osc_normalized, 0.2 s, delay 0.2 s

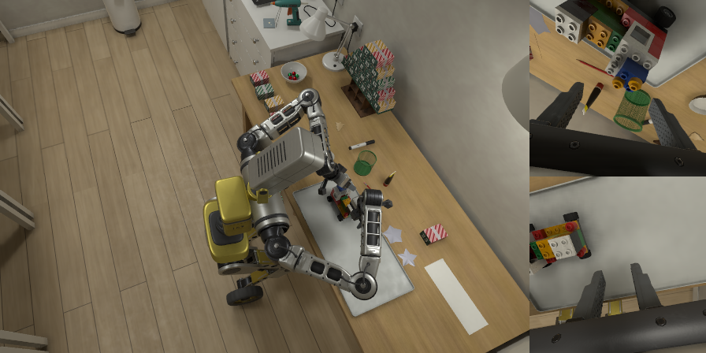R 388 -158 156, 0 0 -100, 15 -99 0, 34. L 407 23 147, 59 -1 -81, -35 90 -27, 84. Base. Camera -115 -569 1454, 14 46 -88, 97 -24 2

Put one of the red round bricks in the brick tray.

[0.000, 0.000, 0.000, 0.000, 0.000, 0.000, 0.38, 0.003, 0.039, 0.008, -0.174, 0.114, 0.089, -0.53, 0.000, 0.000, 0.000]
